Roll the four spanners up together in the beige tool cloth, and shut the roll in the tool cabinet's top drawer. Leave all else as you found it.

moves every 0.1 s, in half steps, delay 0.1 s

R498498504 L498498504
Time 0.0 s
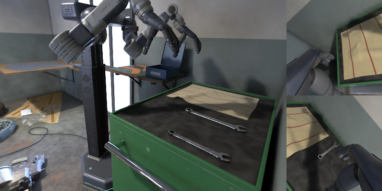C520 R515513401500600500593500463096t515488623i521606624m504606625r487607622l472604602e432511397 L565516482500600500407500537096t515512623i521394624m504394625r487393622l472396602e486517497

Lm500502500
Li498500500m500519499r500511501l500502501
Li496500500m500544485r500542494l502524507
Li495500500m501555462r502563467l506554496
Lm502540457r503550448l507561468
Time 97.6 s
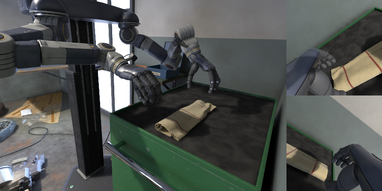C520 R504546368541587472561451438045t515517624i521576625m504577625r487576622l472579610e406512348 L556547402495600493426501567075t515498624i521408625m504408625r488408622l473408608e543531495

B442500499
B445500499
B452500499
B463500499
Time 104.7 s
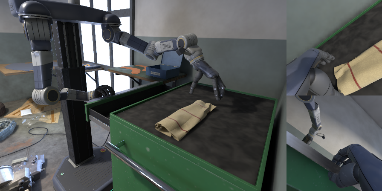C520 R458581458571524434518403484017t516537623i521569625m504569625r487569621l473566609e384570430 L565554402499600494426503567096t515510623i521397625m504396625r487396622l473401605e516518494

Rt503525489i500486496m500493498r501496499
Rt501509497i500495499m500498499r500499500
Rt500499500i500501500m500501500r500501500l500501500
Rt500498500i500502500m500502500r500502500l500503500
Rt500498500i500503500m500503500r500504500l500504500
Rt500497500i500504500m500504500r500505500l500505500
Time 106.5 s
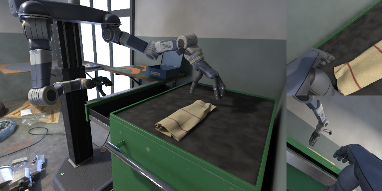C520 R452570460568551447540414469087t515496625i521597625m504598625r487599622l473597606e386567420 L565554402499600493426503567096t515510623i521397625m504396625r487396622l473401605e516518494

R539444413521504526500i500503499
R548458402520504522500i500502500
R552468396518504519500
R550474403516504518500
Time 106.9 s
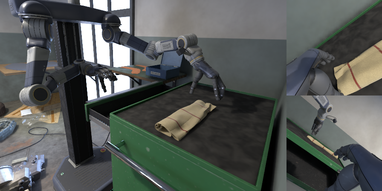C520 R460558442553573458557432454096t515490624i521603625m504604625r487604622l472602603e383562410 L565554402499600494426503567096t515510623i521397625m504396625r487396622l473401605e516518494

R545476413515504516500e470514527
R543478420513506515500e488524543
R540482423513506515500e525502504
R539484424513504515500e549478461
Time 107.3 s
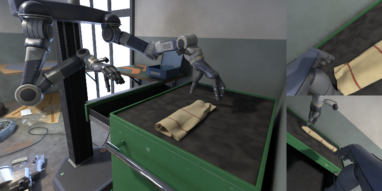C520 R469553422541585466564447445096t515490624i521603625m504604625r487604622l472603603e378564413 L565554402499600494426503567096t515510623i521397625m504396625r487396622l473401605e516518494

R546484414513504515500e555464445
R555482403516504518500e559452440
R563486400516504518500e555446445
R570494401515502513500e545448454
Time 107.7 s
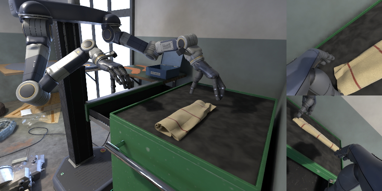C520 R480550404528593475569463438096t515490624i521603625m504604625r487604622l472603603e390557402 L565554402499600494426503567096t515510623i521397625m504396625r487396622l473401605e516518494

R574502403515500511500e541452462
R577508403514500509500e544450468
R577512403514502509500e551446473
R577512403514502509500e556442479
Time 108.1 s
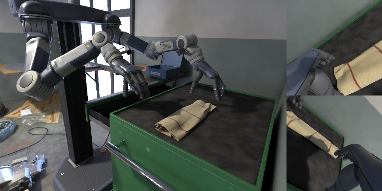C520 R496550383518597486572478435096t515490624i521603625m504604625r487604622l472603603e400545393 L565554402499600494426503567096t515510623i521397625m504396625r487396622l473401605e516518494

R572512407514500509500e562438484
R568512411511500509500
R560512421510502508500
R548510437508502506500
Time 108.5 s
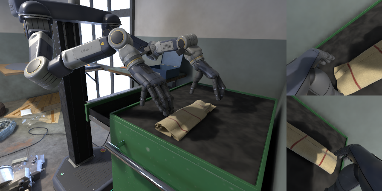C520 R512552362510599497574491433096t515490624i521603625m504604625r487604622l472603603e413531389 L565554402499600494426503567096t515510623i521397625m504396625r487396622l473401605e516518494

R533508456504500504500
R512506478501500501500
R499504493
hold
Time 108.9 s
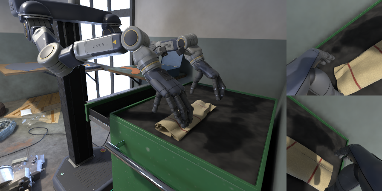C520 R520553353506600502574497433096t515490624i521603625m504604625r487604622l472603603e423521391 L565554402499600494426503567096t515510623i521397625m504396625r487396622l473401605e516518494

hold
hold
hold
R496502501
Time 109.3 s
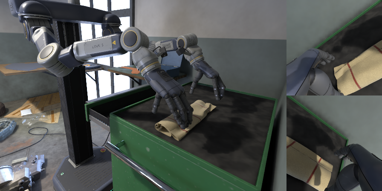C520 R520554352506600502574497433096t515490624i521603625m504604625r487604622l472603603e423521391 L565554402499600494426503567096t515510623i521397625m504396625r487396622l473401605e516518494

hold
hold
hold
R497520503 L497518503
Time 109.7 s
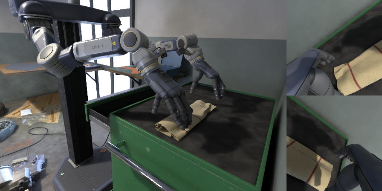C520 R520554352506600502574497433096t515490624i521603625m504604625r487604622l472603603e423522391 L565554402499600494426503567096t515510623i521397625m504396625r487396622l473401605e516518494

R497538503 L497538503501500499500
R499540501 L496542501
R499532501 L496532501
R497526503 L497526503
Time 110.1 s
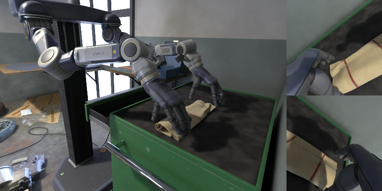C520 R520562352506600502574497433096t515490624i521603625m504604625r487604622l472603603e423524392 L565562402499600494426503567096t515510623i521397625m504396625r487396622l473401605e515521494

R497520503t500502501i500498500m500497500r500497500l500498501 L497522503t500498501i500502500m500503500r500503500l500498499
R496512504t500507502m500498501 L494512503
R493504504t500505501i500498500m500497500 L493502504t500495501i500502500m500503500r500503500l500501500
R491500505i500499501m500499500r500497500l500498501 L493498507i500499499m500503500r500503500
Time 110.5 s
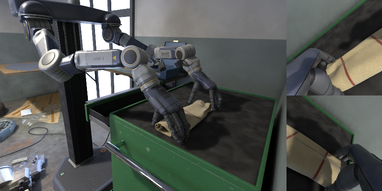C520 R520566353506600502574497433094t515493624i521601625m504602626r487602622l472601604e422527393 L565565402499600494426503567093t514508624i521402627m504399625r488398622l473400605e514524495

R493500507t500508502i500496502m500498500r500495500l500496502 L493498507t501496500m500505500r500504500l499502501
R494500505t500514502i500492501m500497500r500495500 L494500505t500496500r500504500
R493500504i500493501 L494500505t500496500i500500498m500505500r500504500l499501501
R491502505t501513501i500495500m500497500 L494498505t500496500i500503498m500504500r500504500
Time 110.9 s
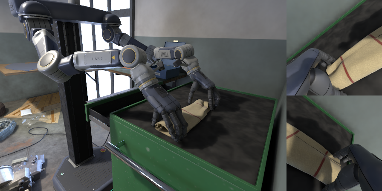C520 R519565353506600502574497433081t515500626i521593628m504599625r487596622l472597606e421528392 L563565403499600494426503567084t515503625i521404627m504404625r488403622l472405607e514525496

R493504504t501510500i500499499m500498500 L494498505t500496501i500496499m500501500l500499500
Rt501509500i500501499m500498500r500499500l500499500 L496500504t500488501i500499501m500504500r500504500l500501500
Rt500509500i500502498m500498500 Lt501481500i500505501m500506500r500504500l500502501
Ri500502498m500498500r500498500l500499501 Lt500501499i500502499m500501500r500501500l500499500
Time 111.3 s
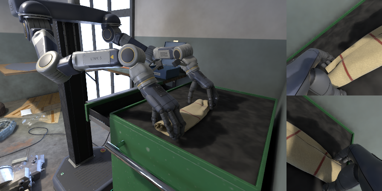C520 R518565354506600502574497433069t515508626i521586629m504596625r487595622l472596606e420528392 L563565404499600494426503567076t515496625i521403627m504408625r488407622l473408608e514525497

Rt500507500m500498500r500498500l500499501 Lt500504499i500502498m500501500r500501500l500499500
R497504500t501508499i500499499m500497500r500497500l500498501 Lt500503499i500494499m500502500r500503500l500502501
Rt501509499m500497500r500497500l500497501 Lt500493500i500498501m500504500
Rt501509499i500497500m500496500r500496500l500497501 L497500503t500487500i500502501m500505500
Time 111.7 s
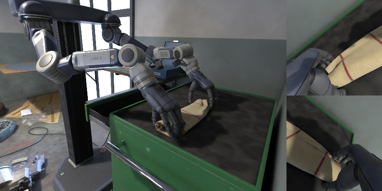C520 R518565354506600502574497433064t515511626i521587627m504593625r487593622l472594607e420528392 L563565404499600494426503567072t515494624i521404626m504411625r488410622l472409608e514525497

R499504501t500510498i500494499m500494499r500494500l500495502 Lt501483499i500508501m500505499
Rt500510498i500493499m500493500r500493500l500493501 Lt501485498i500508500m500505499r500502500l500501500
Ri500493499m500492500r500491500l500491501 Lt500493499m500505500r500505500l500504500
Ri500494499m500492500r500489500l500490500 Lt500499500i500503499m500505500r500507500l500506500
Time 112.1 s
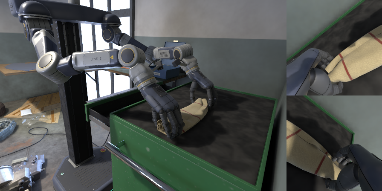C520 R518565354506600502574497433048t516521624i521580626m504586625r487585622l472586609e420529392 L563565404499600494426503567048t516477623i521411627m504417625r488412622l473412610e514525497

Rt500501500r500493500l500494500 Lt499502500m500503500r500505500l500506500
Rt500495501i500502500m500499500r500499500l501500500 Lt499507501i500502499m500499500r500501500l500499499
Rt499489501i500507501m500503501r500506500l500504500 Lt499512501m500496501r500498500l500496499
Rt499487500i500508500m500504500r500507500l500504500 Lt500512501i500502500m500496501r500497500l500495499
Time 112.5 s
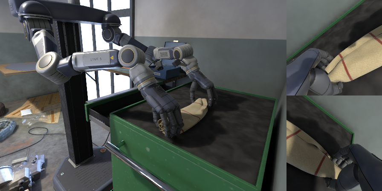C520 R518565354506600502574496433042t516522624i521578625m504581625r487578622l473581609e420529392 L563565404499600494426503567048t515480624i521414626m504419625r488418622l473417610e514526497

Rt499486500l500504500 Lt500511500
Rt500489500l500504500 Lt500508500i500501500
Rt500492500r500501500 Lt500506500
Rt500494500 Lt500505500
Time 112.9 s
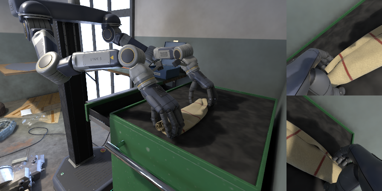C520 R518565354506600502574497433060t515509624i521584625m504584625r487584622l473587609e420529392 L563565404499600494426503567060t515491624i521416626m504416626r488415622l473413609e514525497

Rt500503500i500499500r500495500l500494500 Lt500498500m500501500r500506500l500506500
Rt500511500i500496500m500498500 Lt500491500i500503500m500502499
Rt501518499i500492500m500496500 Lt501484499i500506500m500504499
Rt501520498i500491500m500495500r500498500 Lt501480498i500509499m500505499
